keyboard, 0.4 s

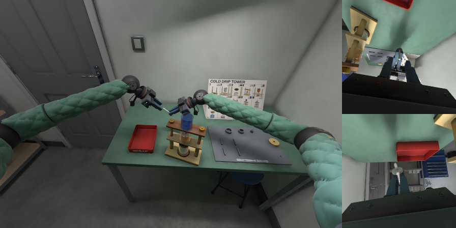R -2 517 636, -84 55 2, 8 15 -99, 7. L -65 455 620, 64 75 17, -8 -15 99, 33. Base. Camera 686, 0 64 77, 100 0 0

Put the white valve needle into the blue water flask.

R> x2 L> d13 f16 w5 x7
